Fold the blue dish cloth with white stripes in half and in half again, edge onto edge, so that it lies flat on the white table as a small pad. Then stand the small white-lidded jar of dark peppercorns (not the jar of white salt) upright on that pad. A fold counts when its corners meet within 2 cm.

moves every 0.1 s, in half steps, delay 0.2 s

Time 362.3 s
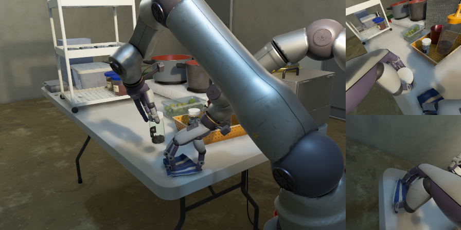C518 R509612463494600506400493501062t516512637i526590638m505591638r485591634 L485580488535594500522492403041t516478637i525421638m506421638r486425634

R500506500 Lt503481496i499512497
hold
hold
hold
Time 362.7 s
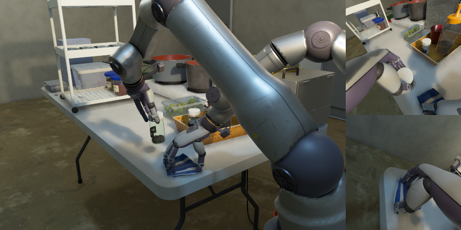C518 R509613463494600506400494501062t516512637i526590638m505591638r485591634 L485580488535594500522492403041t517478637i525421638m505421638r486425634

R498506499t500497500i500504500m500503500r500504500
R496506499t500496500
Rt500496500
R498504499
R498504499t500497500
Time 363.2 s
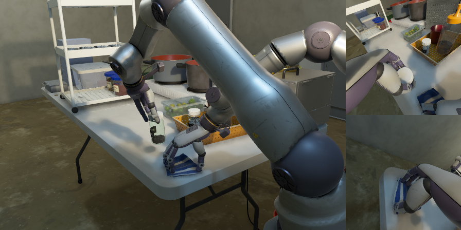C518 R509613463494600506400494501066t516510637i526593638m506593638r484594634 L485580488535594500522492403041t517478637i525421638m506421638r486425634

hold
hold
Rt501498501
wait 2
R506504499498498506500t500501500i500497500m500497500r500497500
R508502498499500512500t500502499
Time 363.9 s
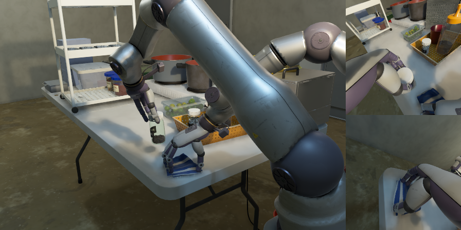C518 R508613463494600506400494501069t516508637i526594638m506594637r484595634 L485580488535594500522492403041t517478637i525421638m505421638r486425634

Rt500502499r500497500
R503506499499500502500r500496500
R500508500499498494500t501504500i500497500m500498500r501493500
R500508500499500490500
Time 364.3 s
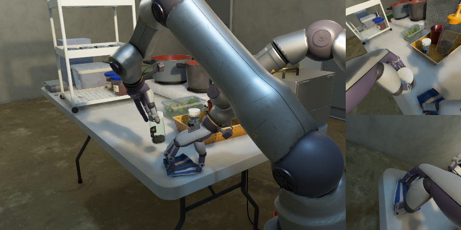C518 R509612463489599506401489501064t516510637i526591638m506591638r485592634 L485580488535594500522492403041t517478637i525421638m505421638r486425634

R498508499498500492500t500504501i500497500m500498500r500496500
R497506501499500494500i500498500m500498500r500497500
R498506499t500502500 Lt501481496
Rr500498500
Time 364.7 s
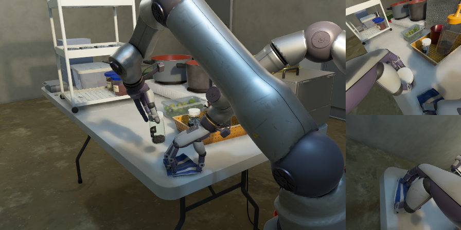C518 R509613463495600505400495501060t516513637i526589638m505589638r485585634 L485580488535594500522492403041t517478637i525421638m506421638r486425634

Ri500499500m500499500
Rr500499500
hold
R498506499t501500500i500501500m500501500r500502500
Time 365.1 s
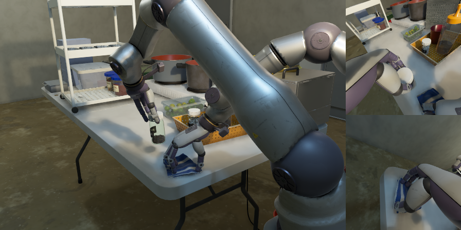C518 R509613463496600505400496501058t516513637i526588638m505588638r485583634 L485580488535594500522492403041t516478637i525421638m505421638r486425634

R496506499t501497500i500504500m500504500r499508500
Rt501496500i501506500m500507500r499511500
R497506498501498498500i501506500r499509500
Rt501497500i500505500
R498506499500500500500
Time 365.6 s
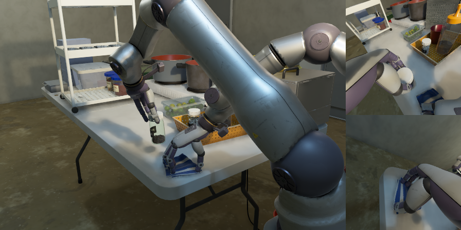C518 R509613463496600505400496501063t516511636i526590638m506591638r485590634 L485580488535594500522492403041t516478637i525421638m506421638r486425634

Rt501497501i500503500
Ri500503500
hold
R503506499
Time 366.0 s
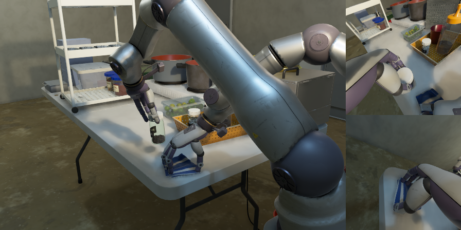C518 R508613463497600506400496501069t516509637i526594638m506594638r484594634 L485580488535594500522492403041t516478637i525421638m506421638r486425634

hold
R503500499t501501500i500498500m500499500r500496500
R501494498t500503500i500497500r500495500
R501484498
R500474500i500498500m500499500
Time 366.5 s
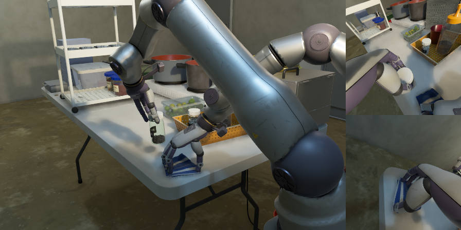C518 R508613463497600506400497501069t516509637i527596638m505594638r484593634 L485580488535594500522492403041t516478637i525421638m506421638r486425634

R500468500m500498500r500498500
R500466500t500497499i500501500m500501500r500505500
R500476500
Rt500497500
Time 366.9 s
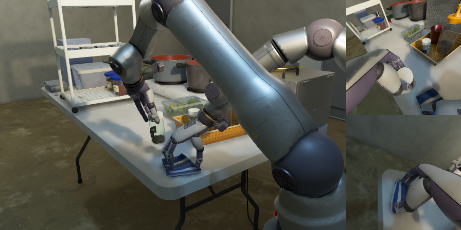C518 R508608463497600506400497501064t516512637i526593638m505593638r485589634 L485580488535594500522492403041t516478637i525421638m506421638r486425634

hold
hold
R517492504498504496500t500504500i500497500m500497500r500497500
R536482507494512491500t500509500i499492500m500492500r501492500
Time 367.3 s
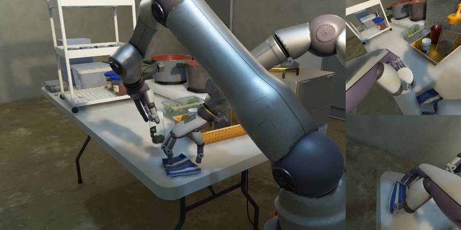C518 R508605463497600506400496501069t516508637i526594638m505594638r484594634 L485580488535594500522492403041t516478637i525421638m505421638r486425634

R556470513492518487500t500512500i499488500m500488500r501488500
R573464517491524484500t500502500i500499500m500499500r500495500
R583460524492528483500t500503500i500498500m500499500r500496500
R588460527492530483500t500502500i500497500m500497500
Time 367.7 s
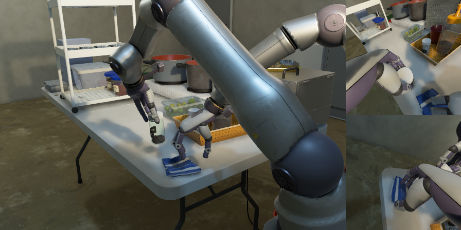C518 R518600465504600501401504511050t516518637i526585638m506585638r485585634 L485580488535594500522492403041t516478637i525421638m505421638r486425634

R589462529494532484500t500504500m500495500
R588466530497532486500i500498500m500499500
R590468531498534489500t500505500i500498500m500499500
R590470531498536489500t500502500 L501500498
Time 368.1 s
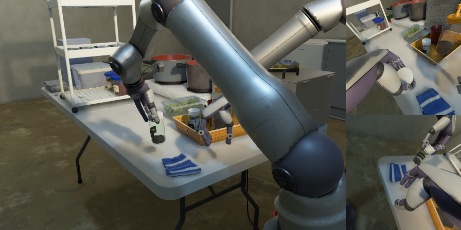C518 R538592470515599493407516533046t516520637i525582638m506582638r485583634 L485580488535594500522492403041t516478637i525421638m505421638r486425634

R589472529498536492500t500500499i500499500 L510504492
R589474529500536493500t500499500 L518508483
R589476526501534496500t500499500 L524510478
R588480523501534498500 L526512476
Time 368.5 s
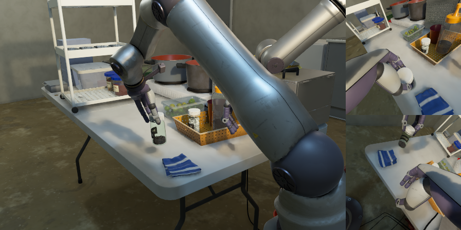C518 R558585477518598487420522556043t516522637i525581638m506582638r485583634 L486581487535594500522492403041t516478637i525421638m505421638r486425634

R588482520503536499500 L527512475
R585484516503536499500 L527512475
R580486513502532501500 L529512474
R571492509501528503500 L527512475
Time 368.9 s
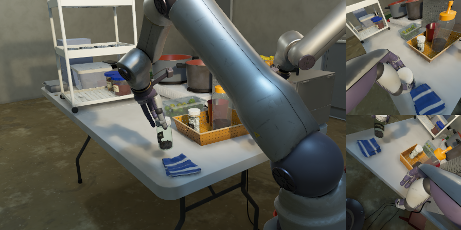C518 R577581481515598484438522576043t516521637i525581638m506582638r485583634 L492583482535594500522492403041t516478637i525421638m506421638r486425634

R553496504501522503500 L522512478
R538496501499516502500 L518508483498500499500
R521498502500510500500 L509504489
R507500500
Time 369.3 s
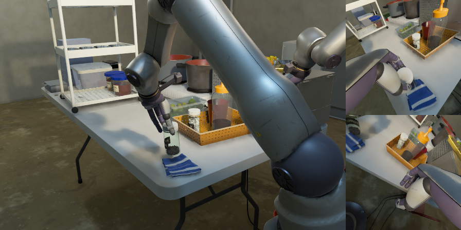C518 R591579483510598482454520586043t516521637i525581638m506582638r485583634 L497586477535594500522492403041t516478637i525421638m505421638r486425634

hold
Lt503481496i499511498
L500500500
L508508491
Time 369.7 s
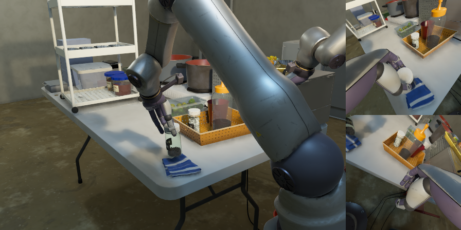C518 R593579483509598482457520588043t516521637i525581638m505582638r485583634 L498586476535594499522491403041t516478637i525421638m505421638r486425634

L514518483
L516522480
L513522480
L510520485
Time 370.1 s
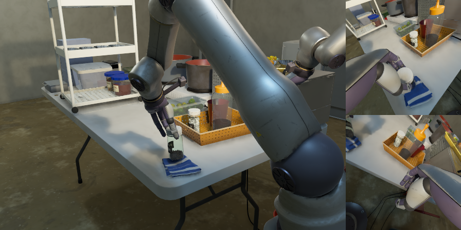C518 R592579483509598482456520588043t516521637i525581638m505582638r485583634 L500589473535594499521491403041t517478637i525420638m506421638r486425634

L504518493
L501518498
L500516500
L500508500
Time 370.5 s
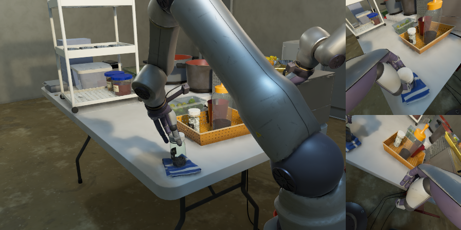C518 R592579483509598482456520588043t516521637i525581638m506582638r485583634 L502593471535594499522491403041t517478637i525420638m506421638r486425634

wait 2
Lt500491498i500506499m500503499
Lt499500500i500499500m500501500
Lt500501500m500499500r500499500
Lt500501500i500498500m500498500r500498500
Lt500501500i500498500m500497500r500497500
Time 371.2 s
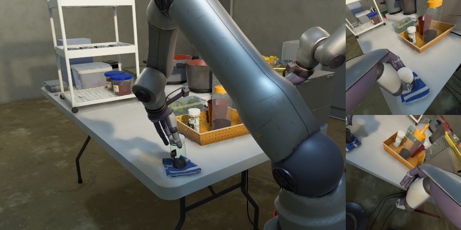C518 R592579483509598482456520588043t516521637i525581638m505582638r485583634 L502594471535594499521491403042t517479637i525420638m506421638r486425634

Lt500502500i500497500m500497500r500496500
Lt500507500i501492500m500491500r499488500
Lt500512500i501488500m500487500r498483500
Lt499512500i501488500m500487500r499486500
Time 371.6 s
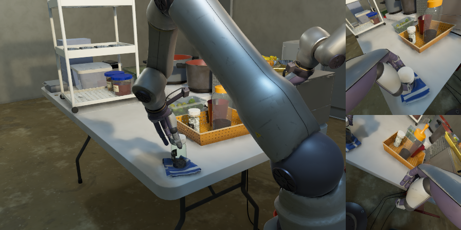C518 R592579483509598482456520588043t516521637i525581638m506582638r485583634 L502595471535593499521491403047t517481637i525417638m506418638r486422634

Lr499490500
Li500497500
Lt500501500
hold
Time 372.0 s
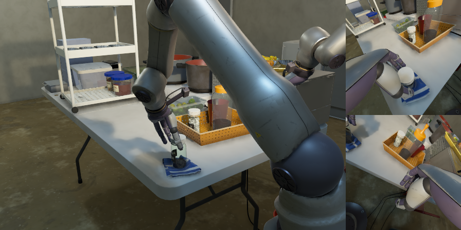C518 R592579483509598482456520588043t516521637i525581638m505582638r485583634 L502595471535593499521491403073t517493637i527404638m506404638r484405634

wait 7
L500492500
L500476500
L500460500
L501452498
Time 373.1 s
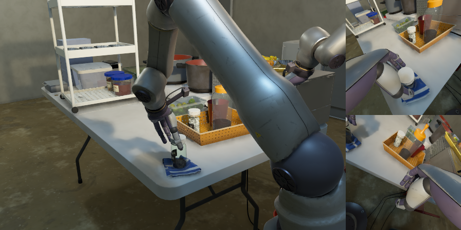C518 R592579483509598482456520588043t516521637i525581638m505582638r485583634 L502594471536593499522491403075t517495637i527403638m506403638r484402634

L502448494
L504448486
L506446473496502499500
L510442456491504499500
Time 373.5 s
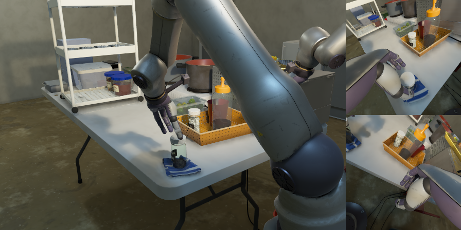C518 R592579483509598482456520588043t516521637i525581638m506582638r485583634 L502584470535594499522491403075t517495637i527403638m505403638r484402634

L512436443489504498500
L514434437489504498500
L515438438491504496500
L512448446491504496500
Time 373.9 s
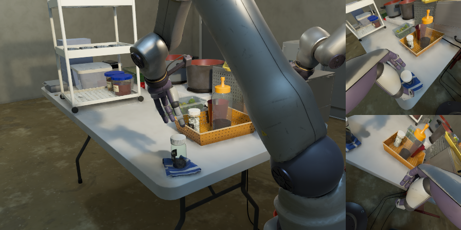C518 R592579483509598482456520588043t516521637i525581638m506582638r485583634 L504571461536593494520486403075t517495637i527403638m506403638r484402634

L509460458492502497500
L507470471494502498500
L504482483
hold
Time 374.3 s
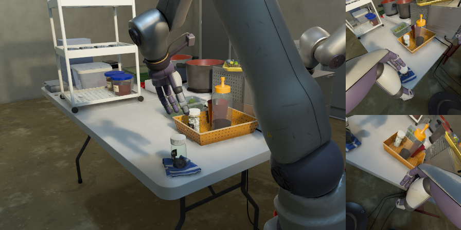C518 R592579483509598482456520588043t516521637i525581638m506582638r485583634 L507560449538592488518480404075t517495637i527403638m505403638r484402634

hold
hold
hold
hold
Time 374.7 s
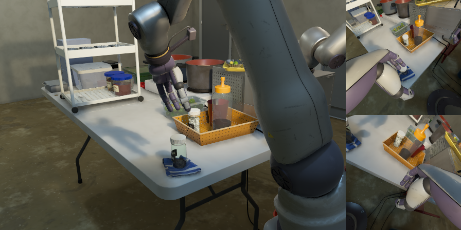C518 R592579483509598482456520588043t516521637i525581638m505582638r485583634 L507557447538592486517478404075t517495637i527403638m506403638r484402634

hold
hold
hold
hold
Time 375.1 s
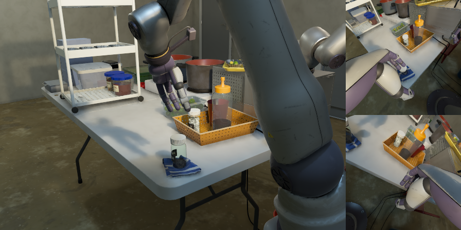C518 R592579483509598482456520588043t516521637i525581638m506582638r485583634 L507557447538592486517478404075t517495637i527403638m505403638r484402634

hold
hold
hold
hold
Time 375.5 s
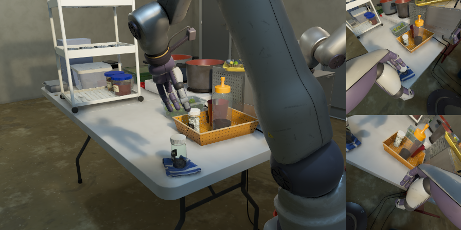C518 R592579483509598482456520588043t516521637i525581638m505582638r485583634 L507557447538592486517478404075t517495637i527403638m506403638r484402634

done
